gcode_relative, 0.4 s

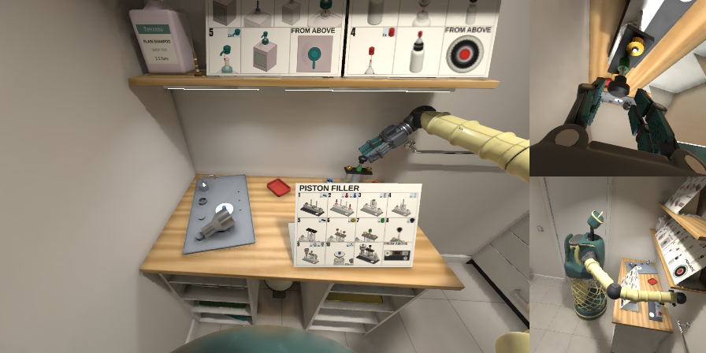R 848 -448 237, -6 71 -70, -100 -7 1, 50. Base. Camera 137 1 641, 79 2 -61, 3 -100 0

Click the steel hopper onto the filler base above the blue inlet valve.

G91 G1 X-15.2 Y66.2 Z12.3 A-1.4 B0.0 C3.3 S63.0
